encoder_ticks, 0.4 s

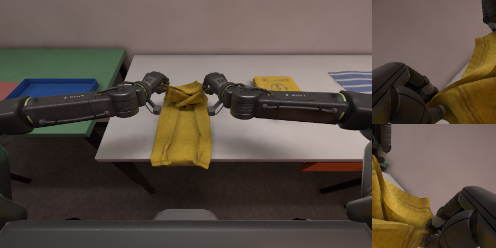R joints 85 49 -100 124 6 -52 87, 553 -72 937, 51 21 -83, 77 32 56, 0, tips 11 31 105, 18 40 105, 3 42 105, -11 39 102, -23 40 92. L joints 81 51 -95 122 7 -48 83, 560 81 936, 52 -23 -83, -76 33 -56, 0, tips 15 -37 102, 19 -52 105, 4 -47 105, -11 -44 103, -24 -46 92. Torso joints 648. Base. Head 0 54. Camera 127 0 1308, 58 0 -82, 0 -100 0
3017,2605,911,3454,2121,1454,3041,0,11,31,105,18,40,105,3,42,105,-11,39,102,-23,40,92,2965,2629,968,3439,2125,1496,2994,0,15,-37,102,19,-52,105,4,-47,105,-11,-44,103,-24,-46,92,648,0,0,2048,2049,2667

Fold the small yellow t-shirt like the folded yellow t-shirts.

3018,2609,911,3465,2119,1447,3042,0,15,54,95,16,27,99,4,35,102,-11,38,102,-23,40,92,2965,2633,969,3450,2121,1489,2996,1,15,-49,97,17,-40,101,4,-42,103,-11,-44,103,-24,-46,92,648,-54,0,2048,2049,2667
